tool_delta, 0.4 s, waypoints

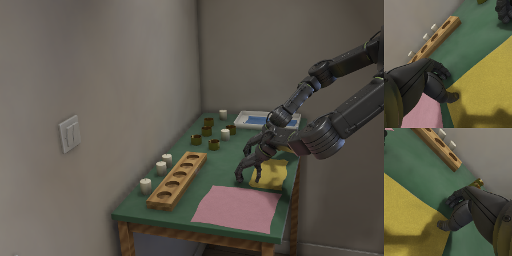R 225 736 1600, 0 100 0, -95 0 32, 43, tips 13 12 104, 18 67 105, 3 67 105, -10 67 102, -24 69 92. L 177 734 1415, 0 100 0, 95 0 -32, 43, tips 13 -11 104, 18 -67 105, 4 -67 105, -11 -68 102, -23 -69 92. Base. Camera 749, -2 35 94, 100 5 0

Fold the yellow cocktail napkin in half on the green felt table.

R500499502500500500501t501499501m500500500r500500500l500499500 L500501502500500500501t500501500i500500500m500499500l500500500 B500500500
